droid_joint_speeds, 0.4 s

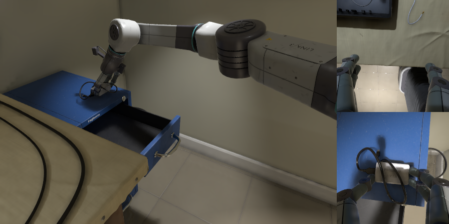R joints -59 139 74 28 -64 57 -119, 934 -505 659, 46 5 -89, 18 -98 3, 62, tips 0 -42 146, 12 39 147, -12 36 147. L joints 20 118 18 109 -62 86 -65, 567 362 822, 0 0 -100, 0 -100 0, 126, tips 0 75 145, 12 -74 147, -12 -74 147. Torso joints 6. Camera 366 40 1043, 39 -74 -55, -87 -49 3

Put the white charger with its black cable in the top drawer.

[0.09, -0.06, -0.04, 0.12, -0.03, 0.03, 0.07, 0.62, 0.000, 0.000, 0.000, 0.000, 0.000, 0.000, 0.000, 0.000, 0.000, 0.00, 0.00, 0.00, 0.00, 0.00, 0.00, 0.00, 0.00, 0.000, 0.000, 0.000, 0.000, 0.000, 0.000, 0.000, 0.000, 0.000, 0.000]
